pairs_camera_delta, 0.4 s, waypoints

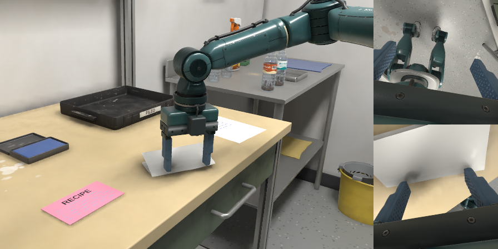R 1 79 767, -4 94 34, 91 -10 39, 80. L 108 -102 211, -4 94 34, -19 -34 92, 110. Camera 356, 4 -94 -33

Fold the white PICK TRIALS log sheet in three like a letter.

R: position x=+1 y=+13 z=+5 rotation rx=-0.1 ry=+0.0 rz=+0.0 | L: position x=-1 y=+0 z=+1
